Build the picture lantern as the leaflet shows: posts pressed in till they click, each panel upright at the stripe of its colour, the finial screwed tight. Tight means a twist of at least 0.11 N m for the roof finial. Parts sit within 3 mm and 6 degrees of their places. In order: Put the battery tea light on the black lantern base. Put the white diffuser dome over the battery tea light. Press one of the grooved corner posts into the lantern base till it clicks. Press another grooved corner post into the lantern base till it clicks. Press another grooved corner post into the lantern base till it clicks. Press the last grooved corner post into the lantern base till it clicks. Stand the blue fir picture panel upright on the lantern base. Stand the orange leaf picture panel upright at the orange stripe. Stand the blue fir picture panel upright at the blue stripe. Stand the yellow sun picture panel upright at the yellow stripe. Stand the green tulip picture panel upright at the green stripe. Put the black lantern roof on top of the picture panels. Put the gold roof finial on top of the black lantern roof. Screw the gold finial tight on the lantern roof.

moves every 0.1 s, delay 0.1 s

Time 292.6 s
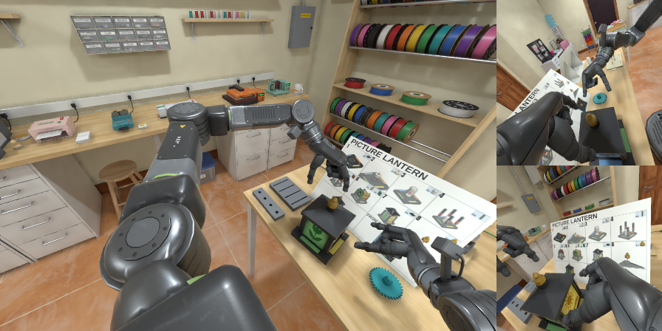C538 R582612313450557565579501561059t515495625i515594627m506544574r490540566l479539559e591613192 L558596351506595471409518539061t515505624i515401625m507457574r490460566l479461560e460553359 E557538

R510504478 L484497523480471500500
R505502488 L484497523480471501500
L484497523480471501500
L483498522481472500500
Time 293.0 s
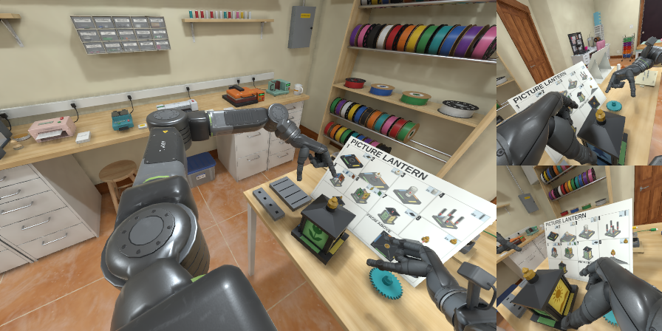C538 R585614307450557565580501561060t515494625i515594627m506544574r490540566l479539559e592613186 L553594360521585451402521495062t515506624i515401626m507457574r490460566l479461560e448556356 E557538

L483498521481472500500
L483498520481472500500
L484497520480471500500
L484498519481472500500
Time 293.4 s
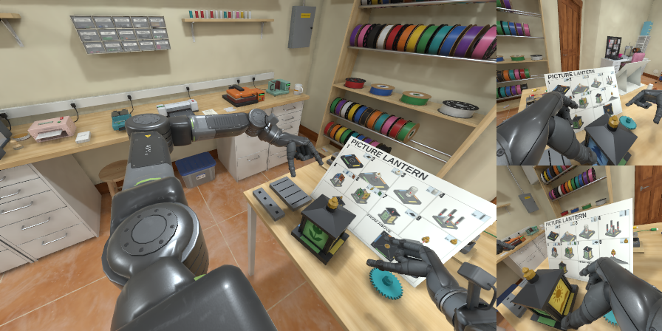C538 R585614307450557565579501561060t515494625i515594627m506544574r490540566l479539559e592613186 L547593368541570442412514454062t515506624i515401626m507457574r490460566l479461560e437557351 E557538

L485497518482474500500
L488498514486479500500
L492498510490485500500
L496499505494492500500
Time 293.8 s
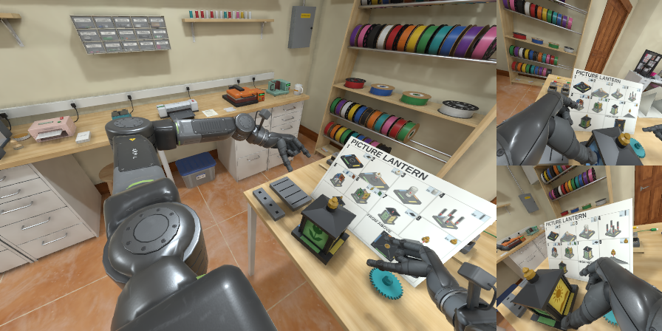C538 R585614307450557565579501561060t515494625i515595627m506544574r490540566l479539559e592613186 L543593375559558444430502429062t515506624i515401626m507457574r490460566l479461560e430556347 E557538

hold
hold
hold
hold
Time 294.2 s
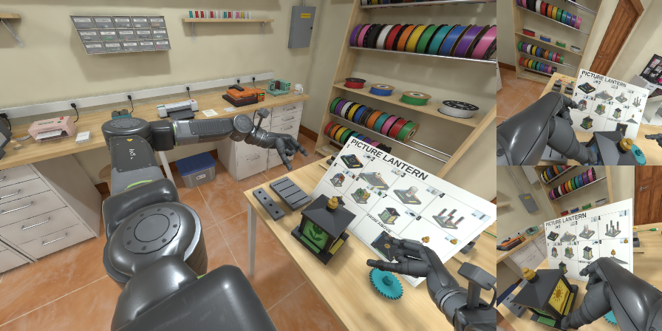C538 R585614307450557565580501561060t515494625i515595627m506544574r490540566l479539559e592613186 L542592376560557444432500427062t515506624i515401626m507457574r490460566l479461560e429556347 E557538

hold
L501499498
hold
hold
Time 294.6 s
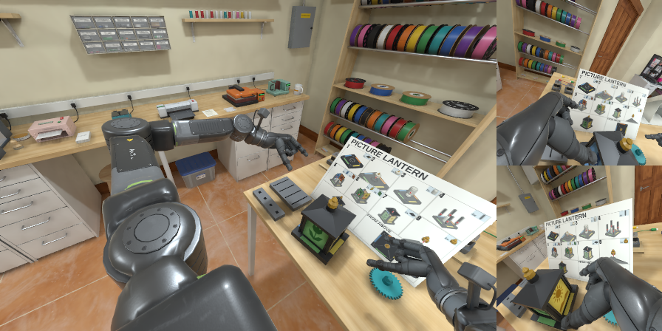C538 R585614307450557565580501561060t515494625i515595627m506544574r490540566l479539559e592613186 L543593375560557444432500427062t515506624i515401626m507457574r490460566l479461560e429556347 E557538

hold
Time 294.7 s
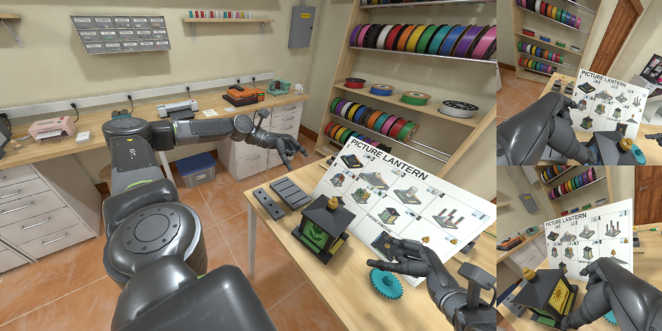C538 R585614307450557565580501561060t515494625i515595627m506544574r490540566l479539559e592613186 L543593375560557444432500427062t515506624i515401626m507457574r490460566l479461560e429556347 E557538

hold
hold
hold
hold
hold
hold
hold
hold
hold
hold
hold
hold
hold
hold
hold
hold
hold
hold
hold
hold
Ri500504499
done
